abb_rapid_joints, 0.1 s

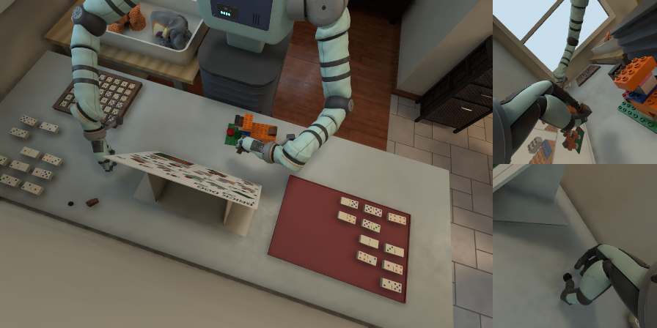R joints 44 56 -55 74 78 -35 11, 576 -321 754, 3 2 -100, 92 38 3, 15, tips 14 20 90, 14 59 92, 5 37 63. L joints 28 34 -17 96 125 -95 -33, 422 119 869, -10 -42 -90, 1 91 -42, 4, tips 14 -28 104, 14 -50 105, 6 -38 53. Torso joints 249. Base. Camera 777 199 1597, -39 -6 -92, -30 95 6
T_ROB_R: MoveAbsJ [44.0,56.4,-54.6,73.8,78.1,-35.3,10.6], vmax, fine, tool0;
T_ROB_R: g_MoveTo 14.8;
T_ROB_R: Set_thumb [13.9,20.3,90.2];
T_ROB_R: Set_index [14.3,58.6,91.8];
T_ROB_R: Set_middle [5.4,36.7,62.8];
T_ROB_L: MoveAbsJ [27.8,34.1,-16.7,96.3,125.3,-95.1,-33.2], vmax, fine, tool0;
T_ROB_L: g_MoveTo 3.9;
T_ROB_L: Set_thumb [14.3,-27.6,104.0];
T_ROB_L: Set_index [14.2,-50.1,105.3];
T_ROB_L: Set_middle [5.5,-38.1,53.0];
Set_torso [249.1];
Set_base [0.0,0.0,0.0];

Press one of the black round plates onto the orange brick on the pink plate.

T_ROB_R: MoveAbsJ [43.9,55.4,-54.7,72.0,78.5,-34.5,8.9], vmax, fine, tool0;
T_ROB_R: g_MoveTo 14.6;
T_ROB_R: Set_thumb [13.9,20.4,90.2];
T_ROB_R: Set_index [13.5,58.4,91.0];
T_ROB_R: Set_middle [5.4,36.7,62.2];
T_ROB_L: g_MoveTo 0.0;
T_ROB_L: Set_thumb [15.7,-42.8,98.7];
T_ROB_L: Set_index [15.4,-35.1,99.9];
T_ROB_L: Set_middle [5.5,-38.1,52.9];
